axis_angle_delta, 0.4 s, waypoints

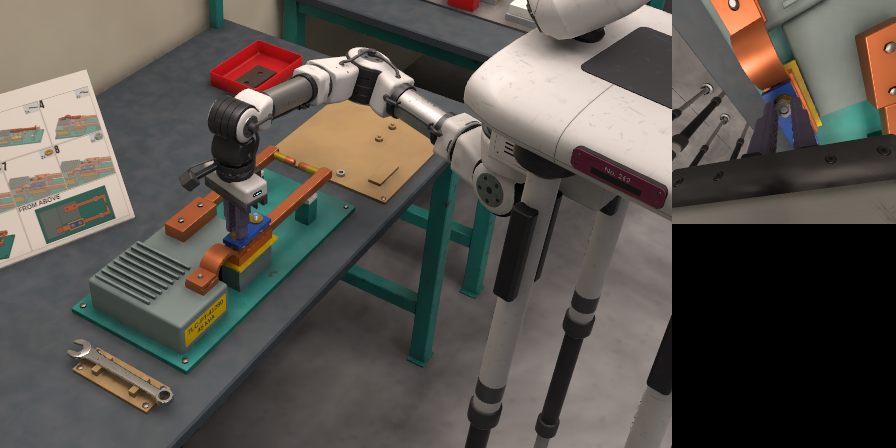R 572 330 991, -1 0 -100, 100 -4 -1, 16. Base. Camera -383 1175 2044, 51 -59 -63, -73 -68 5

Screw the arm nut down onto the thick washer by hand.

position: 0.1 0.1 0.0; rotation: 0.00 0.00 -1.00 54.3; gripper: 0.0
base: 0.0 0.0 0.0
